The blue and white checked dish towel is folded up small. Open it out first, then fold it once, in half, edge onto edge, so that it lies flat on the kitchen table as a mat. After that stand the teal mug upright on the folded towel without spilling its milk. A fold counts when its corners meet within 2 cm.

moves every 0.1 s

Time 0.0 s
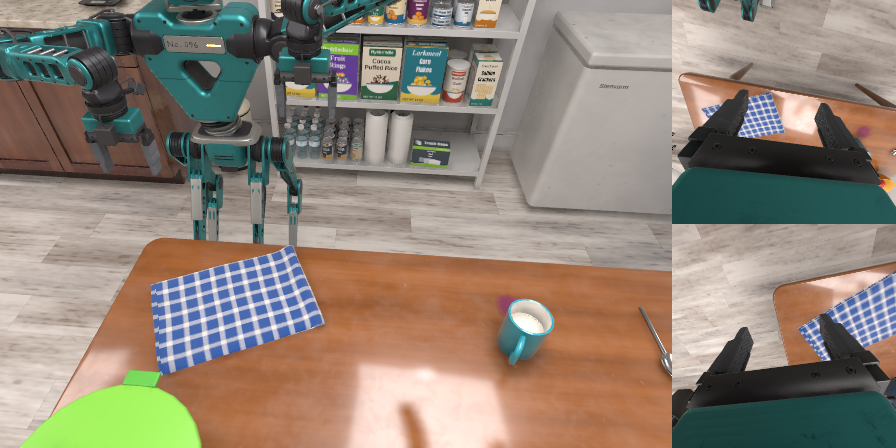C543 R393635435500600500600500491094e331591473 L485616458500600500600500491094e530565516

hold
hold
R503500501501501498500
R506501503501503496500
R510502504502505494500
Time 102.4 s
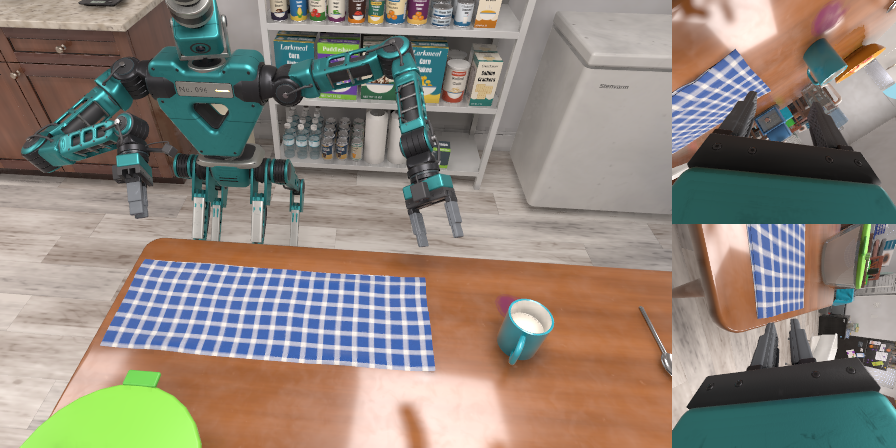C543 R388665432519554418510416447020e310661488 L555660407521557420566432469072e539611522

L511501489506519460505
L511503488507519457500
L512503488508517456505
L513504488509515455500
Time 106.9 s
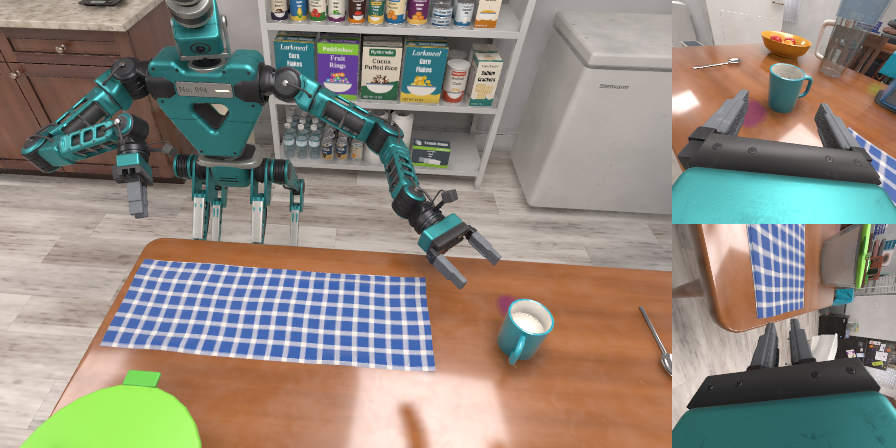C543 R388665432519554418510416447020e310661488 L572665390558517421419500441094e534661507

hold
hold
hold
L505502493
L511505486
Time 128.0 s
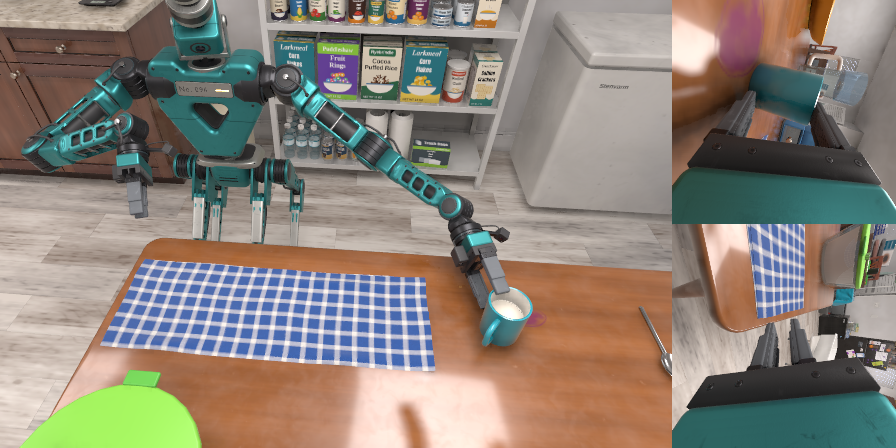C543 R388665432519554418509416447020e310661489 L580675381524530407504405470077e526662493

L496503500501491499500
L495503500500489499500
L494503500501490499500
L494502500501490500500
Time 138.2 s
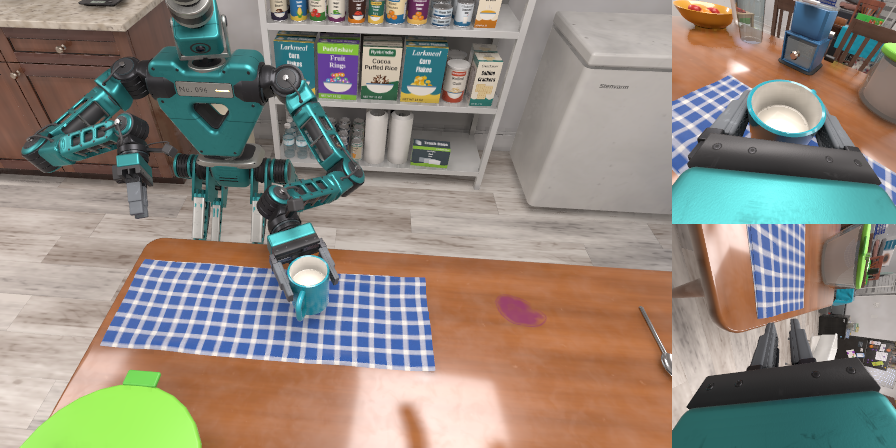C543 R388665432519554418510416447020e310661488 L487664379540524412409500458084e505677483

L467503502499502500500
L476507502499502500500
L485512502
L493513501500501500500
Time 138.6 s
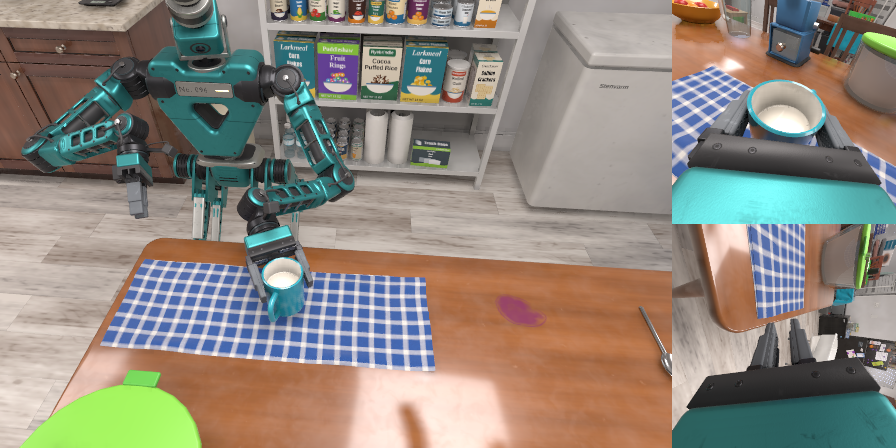C543 R388665432519554418510416447020e310661488 L476667379538524411408500461084e500680481

L497512500
L500511500
L500510500
L500506501
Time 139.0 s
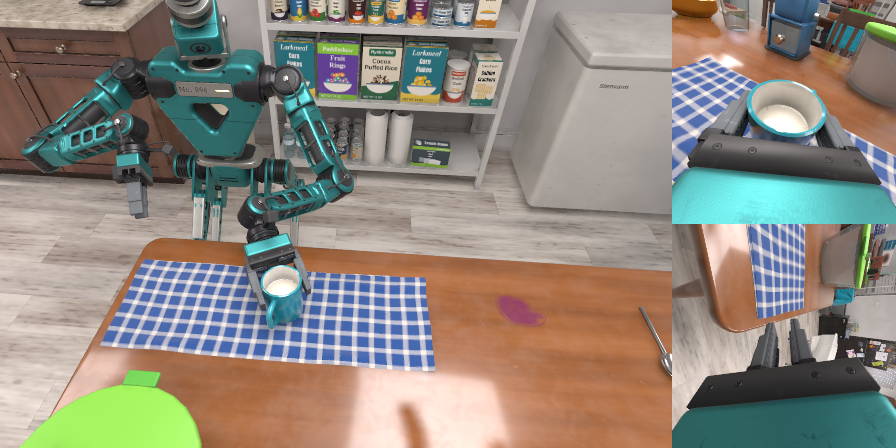C543 R388665432519554418510416447020e310661489 L476673379538524411408500461084e499682483

hold
hold
hold
L500500500
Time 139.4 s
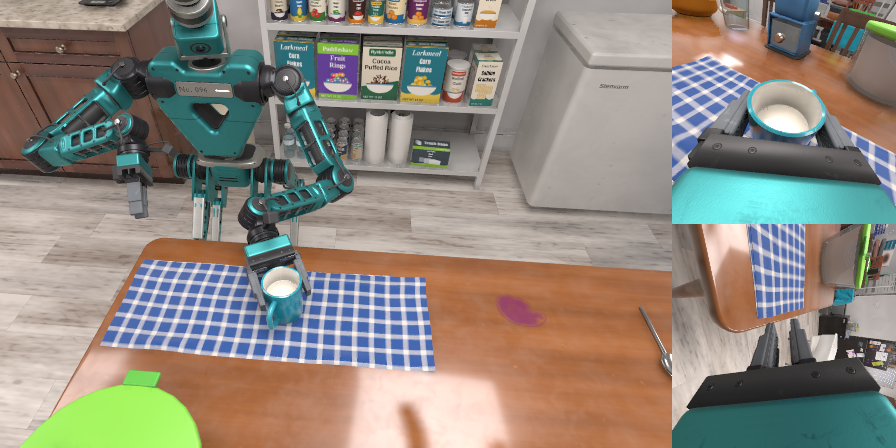C543 R388665432519554418510416447020e310661489 L475673379538524411408500461084e500682483

L500501500500500500511
hold
hold
hold
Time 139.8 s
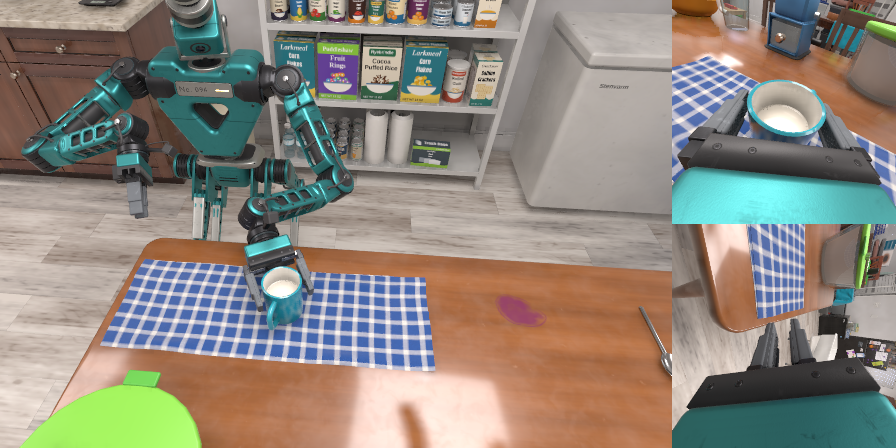C543 R388665432519554418509416447020e310661489 L476673379538524410408500461094e499682483

L499501501
L496499508
L493496516
L492494520
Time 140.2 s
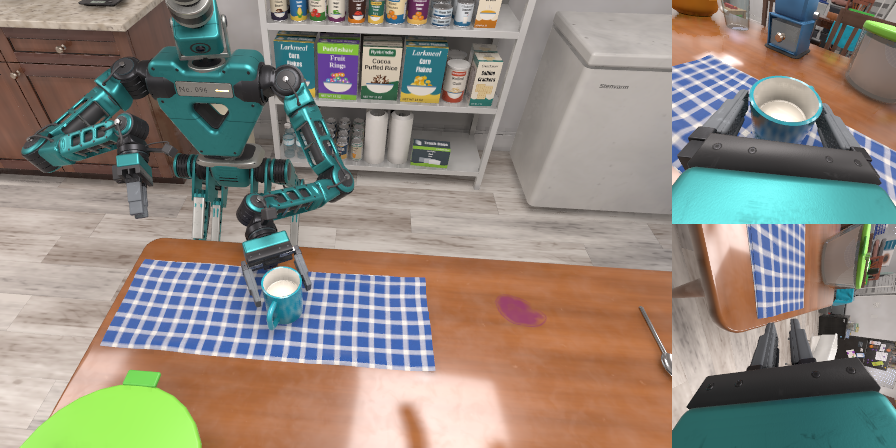C543 R388665432519554418510416447020e310661489 L474672383537524410408500461094e500683484

L492494522
L491493523
L490491524
L490484523
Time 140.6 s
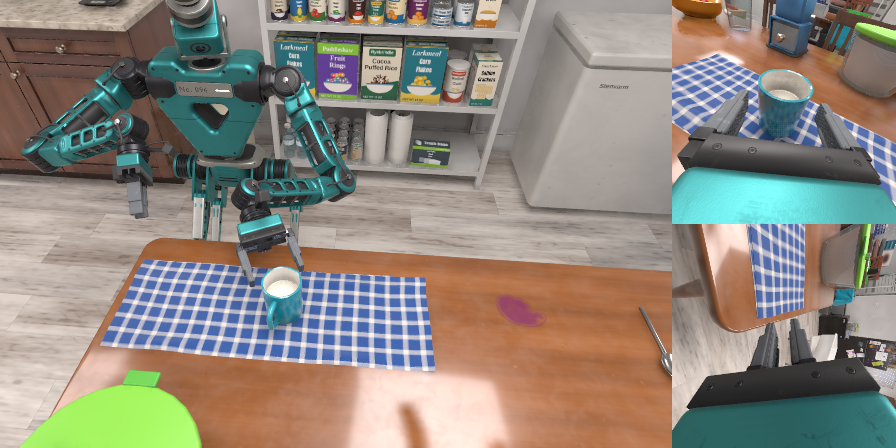C543 R388665432519554418509416447020e310661489 L470669393537524410408500461094e501684487

L491476522
L491470520
L492468517
L495473514
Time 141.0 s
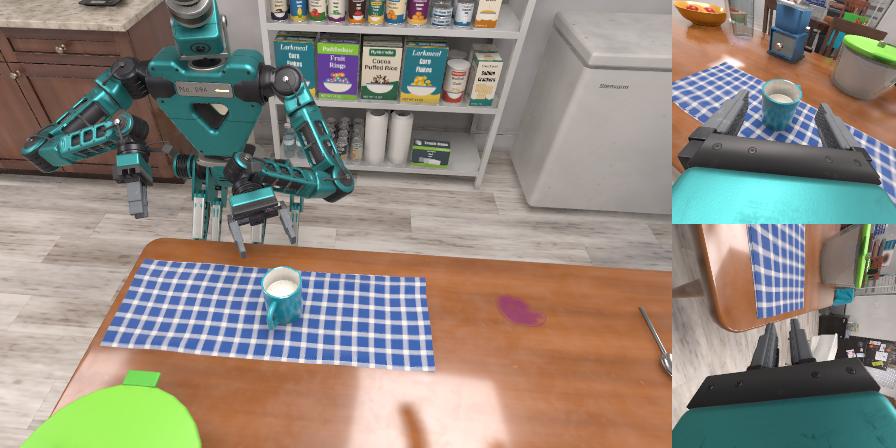C543 R388665432519554418509416447020e310661489 L466657402538524410408500461094e500682483

L496480510
L498489505
hold
hold
R500500500500500500540
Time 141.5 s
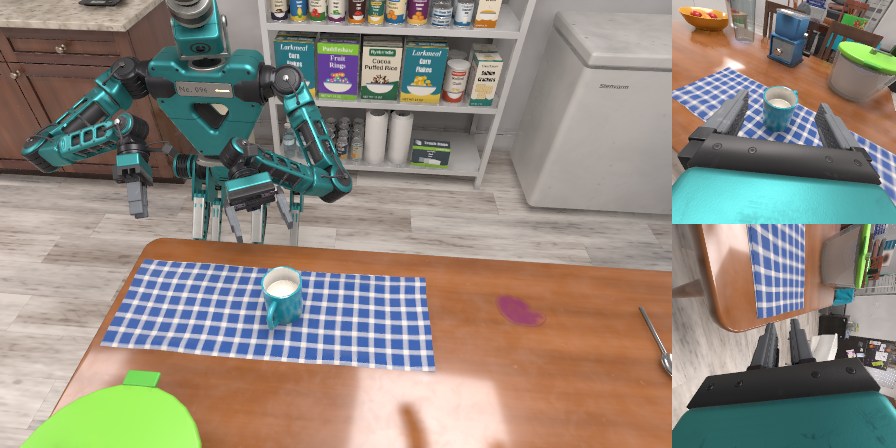C543 R388665432519554418510416447020e310661489 L465651405538524410408500461094e498680481

R500500500500500500540
R500500500500500500540
R500500500500500500540
R500500500500500500540
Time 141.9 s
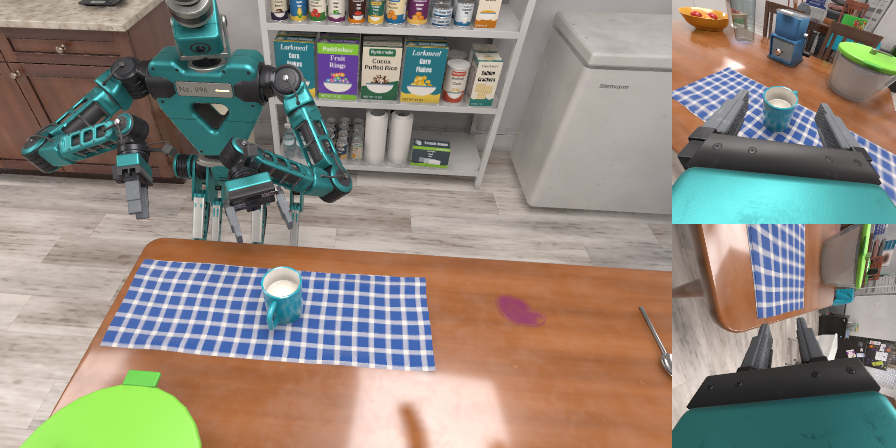C543 R388665432519554418510416447040e310661489 L465651405538524410408500461094e498680481

R500500500500500500540
R500500500500500500540
R500500500500500500536
hold
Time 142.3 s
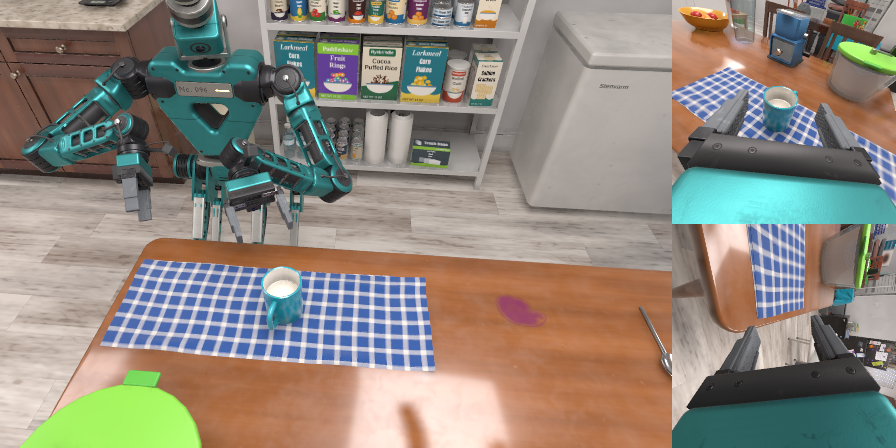C543 R388665432519554418510416447076e310661489 L465651405538524410408500461094e498680481

hold
hold
hold
hold
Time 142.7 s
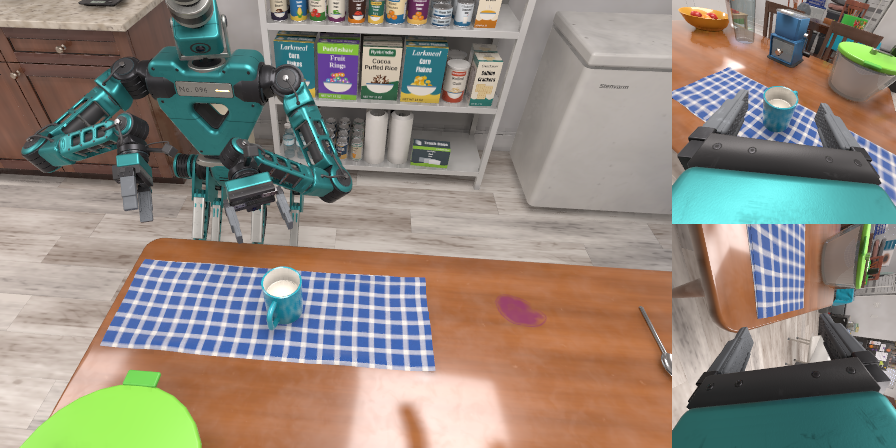C543 R388665432519554418510416447094e310661489 L465652405538524410408500461094e498680481

hold
hold
hold
hold
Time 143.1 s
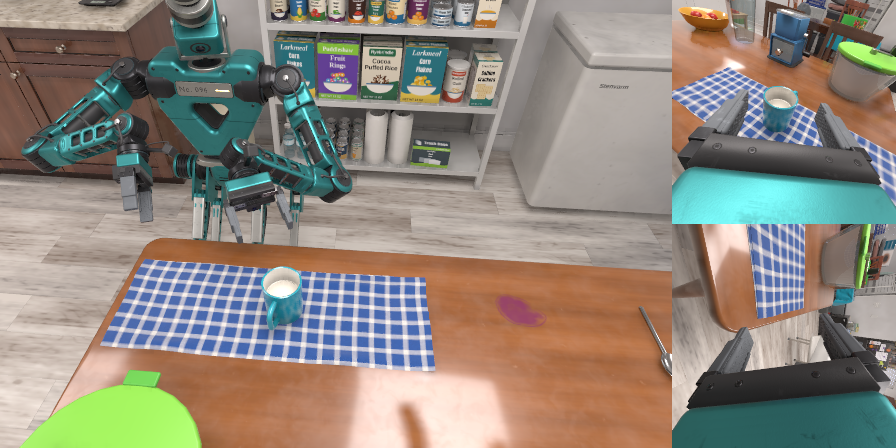C543 R388665432519554418510416447094e310661489 L465651405538524410408500461094e498680481

hold
hold
hold
hold
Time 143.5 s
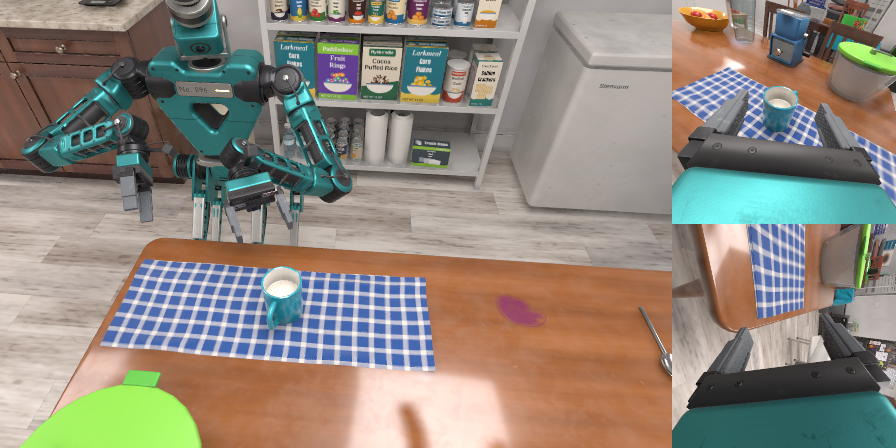C543 R388665432519554418510416447094e310661489 L465651405538524410408500461094e498680481

done
